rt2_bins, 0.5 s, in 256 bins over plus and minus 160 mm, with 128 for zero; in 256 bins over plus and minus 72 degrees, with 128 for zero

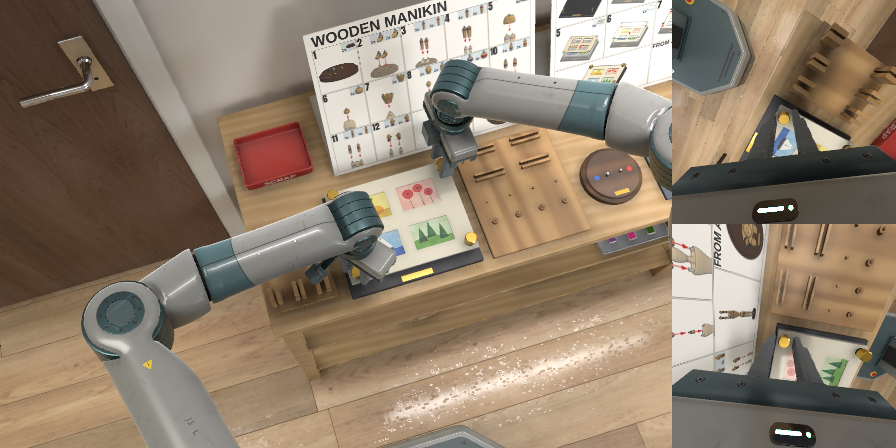R 715 -154 63, 0 0 -100, -100 -5 0, 32. L 557 60 62, 1 0 -100, 79 62 1, 29. Base. Camera 218 136 1233, 35 -5 -94, -28 -96 -5

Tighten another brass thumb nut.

0 128 128 127 128 128 165 197 127 128 128 128 128 165 198 128 128 128
